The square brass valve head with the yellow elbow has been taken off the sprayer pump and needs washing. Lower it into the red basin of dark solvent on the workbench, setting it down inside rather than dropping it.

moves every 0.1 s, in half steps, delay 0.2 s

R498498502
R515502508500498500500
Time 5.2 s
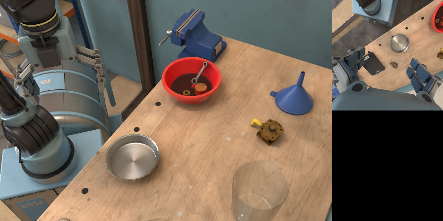C549 R437620379503600501597497523120

R536510512500494500495
R561520517500480500500
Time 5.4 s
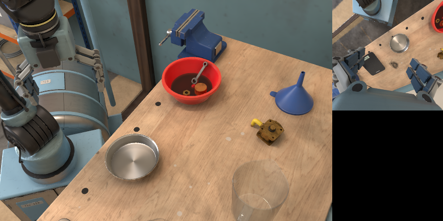C549 R438620379503600502597497523120

R580530518500462500497
R586530519500446500500
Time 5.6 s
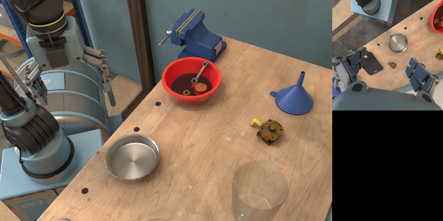C549 R444623380503600502596497528115

R580528520500436500497
R572524521500432498500
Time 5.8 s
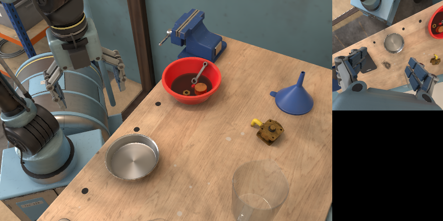C549 R452626382502600502589497545113

R570526521502432498497
R570526519502432500500
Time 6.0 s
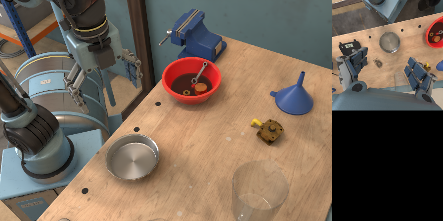C549 R459629384502600502576497565110

R569524515500432500497
R569522515500432498500
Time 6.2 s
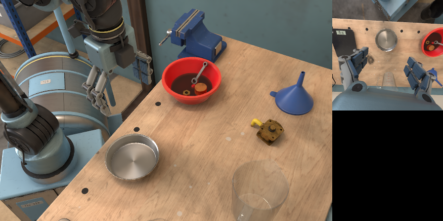C549 R465632386501600503558497581108

R570524519502434498500
R568526520502434500500
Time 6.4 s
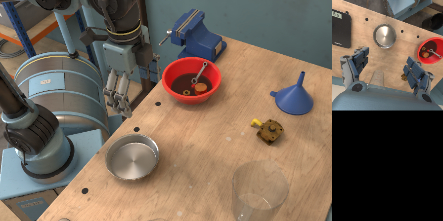C549 R472634387500600503537497593105

R568526518500432500495
R568524518500432498500
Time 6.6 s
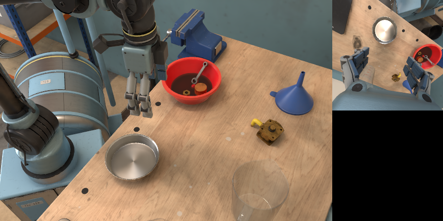C549 R478637388499600504514497599105

R568522518500434498497
R570522517500434500500
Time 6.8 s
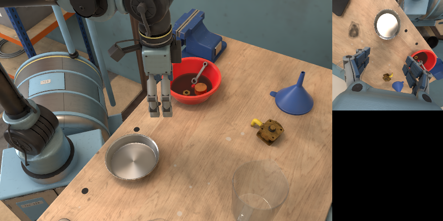C549 R485639389499600503490497599100

R569524515500432500500
R569526515500432500500
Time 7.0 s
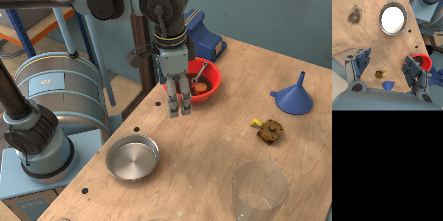C549 R492642390498600503467497594098

R565526514502432498495
R567524516502434498500
